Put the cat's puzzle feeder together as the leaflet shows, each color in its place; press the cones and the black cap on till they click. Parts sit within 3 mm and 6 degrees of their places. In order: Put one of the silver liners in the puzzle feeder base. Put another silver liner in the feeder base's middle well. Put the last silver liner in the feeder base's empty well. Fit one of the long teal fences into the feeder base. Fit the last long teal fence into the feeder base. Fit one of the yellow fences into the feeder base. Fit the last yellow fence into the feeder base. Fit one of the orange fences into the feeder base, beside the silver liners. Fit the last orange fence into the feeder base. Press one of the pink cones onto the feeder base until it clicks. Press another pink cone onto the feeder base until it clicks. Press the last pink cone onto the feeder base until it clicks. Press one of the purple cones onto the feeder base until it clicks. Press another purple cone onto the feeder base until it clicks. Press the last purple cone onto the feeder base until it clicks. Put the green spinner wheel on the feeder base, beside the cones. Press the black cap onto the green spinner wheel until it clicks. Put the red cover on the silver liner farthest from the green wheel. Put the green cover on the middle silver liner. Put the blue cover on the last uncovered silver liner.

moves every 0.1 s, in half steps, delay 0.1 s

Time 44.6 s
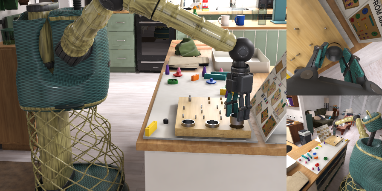C517 R581617571500600500549500413046e473511590

R500518500
R500524500
R500528502
R500524502
R500512502
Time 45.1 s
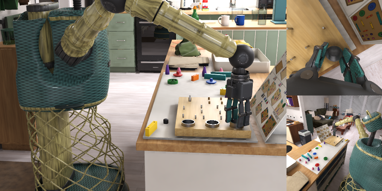C517 R582624571499600500549500413046e475514590

R500502502
hold
hold
R500500502500500500515
R500500502500500500514
hold
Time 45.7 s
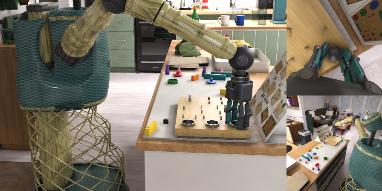C517 R582624571500600500549500413061e475514590

hold
R500494500
R500488500
R498476506
R498460512500502500500
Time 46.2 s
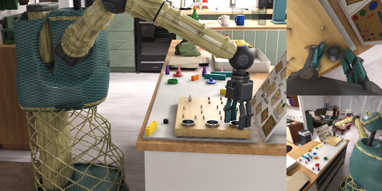C517 R582623571500600500549500413061e475513590

R499454526500504500500e488478507
R502462544500506500500
R507476566500508500470
R508486588500510500500
R509494608500514500500e520464543
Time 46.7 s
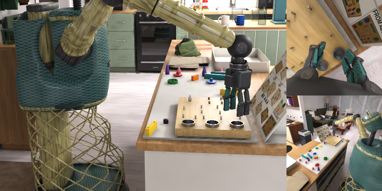C517 R582614583500600500545500411049e474505596

R513496625500516500500e528462551
R514498633500518500500e534462559
R514498635500518500500e535464566
R512496635502518500500e535466570
R510494637502518500500e535464574
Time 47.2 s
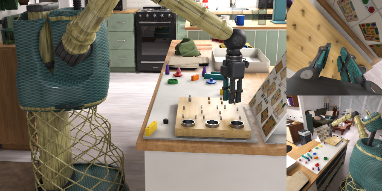C517 R586614617500600499530500404031e483494614

R510494637500518500500e535466576
R512494637500518500500e535472580
R512494635502518500500
R512496637502518500500
R510498637502518500500
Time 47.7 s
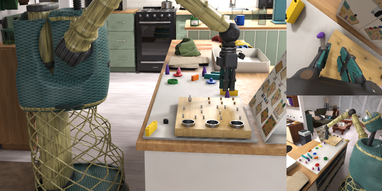C517 R589612655500600500512500401030e493486637

R508496638502518500500e530484587
R510496637502518500500e528488587
R512498639500518500500e530492595
R514500641500518500500
R516500643502518500500
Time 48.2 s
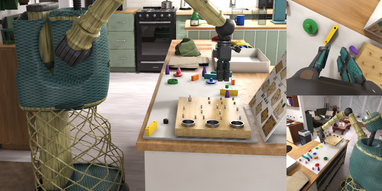C517 R591612689500600499497499400030e500483659

R516500639502518498500
R516500635500518498500e522510595
R516498635500518500500e520516593
R514500635502518500500
R512502633502518498500
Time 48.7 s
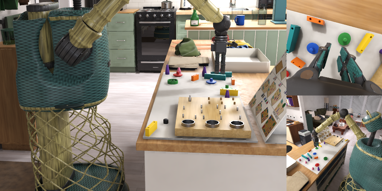C517 R596612727499600499479499402031e506485687

R513504623502516498500
R509506608502514500500
R508510594500514500500
R505514574500510500500e512526543
R502522550502506498500e522526507
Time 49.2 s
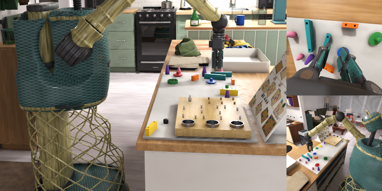C517 R599614759499600499464499407031e509492712

R503528526502504498500e520522495
R499532512e516520499
R498524504
R498512500
R500502498
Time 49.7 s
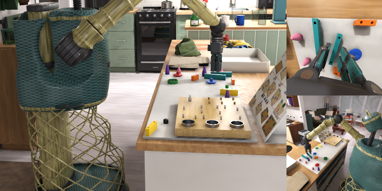C517 R599621767500600500461500408031e514497713

hold
hold
hold
hold
R500500498
hold
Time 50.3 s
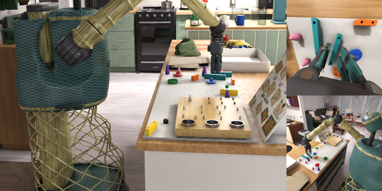C517 R599621766500600500461500408031e514497713

R498500498
hold
R500500500
hold
R498504500
R494510500
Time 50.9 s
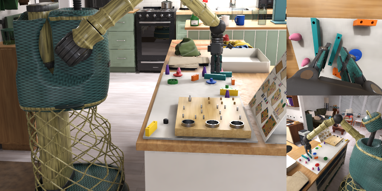C517 R599621766500600500461500408031e514497713

R494524500
R496538500
R496536500
R498522500
R498508498
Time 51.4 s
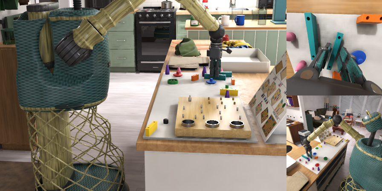C517 R598628766500600500461500408031e515500714

R500502500
hold
R500500500500502500470
hold
R498500500500500500500
